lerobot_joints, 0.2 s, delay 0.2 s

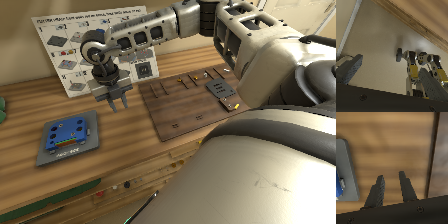R joints 94 39 -103 102 -90 79 74, 443 -150 69, 0 0 -100, -20 -98 -1, 28. L joints 107 83 -83 125 -75 108 -140, 311 342 224, 0 0 -100, -7 -100 0, 110. Torso joints 417. Base. Head -44 51. Camera 96 -52 435, 45 -43 -78, -69 -72 0
{"right_j1.pos": 93.6, "right_j2.pos": 38.8, "right_j3.pos": -102.8, "right_j4.pos": 101.9, "right_j5.pos": -89.5, "right_j6.pos": 78.7, "right_j7.pos": 74.1, "right_grip.pos": 26, "left_j1.pos": 106.5, "left_j2.pos": 83.5, "left_j3.pos": -82.9, "left_j4.pos": 124.6, "left_j5.pos": -74.5, "left_j6.pos": 108.2, "left_j7.pos": -140.2, "left_grip.pos": 100, "t1.pos": 417.5, "forward.pos": 0.0, "left.pos": 0.0, "turn_left.pos": 0.0, "pan.pos": -43.7, "tilt.pos": 51.1}

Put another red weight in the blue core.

{"right_j1.pos": 96.2, "right_j2.pos": 58.2, "right_j3.pos": -105.7, "right_j4.pos": 114.2, "right_j5.pos": -91.4, "right_j6.pos": 79.1, "right_j7.pos": 67.0, "right_grip.pos": 23, "left_j1.pos": 105.2, "left_j2.pos": 83.4, "left_j3.pos": -81.2, "left_j4.pos": 124.5, "left_j5.pos": -74.5, "left_j6.pos": 108.6, "left_j7.pos": -140.1, "left_grip.pos": 100, "t1.pos": 415.8, "forward.pos": 0.0, "left.pos": 0.0, "turn_left.pos": 0.0, "pan.pos": -43.5, "tilt.pos": 50.9}
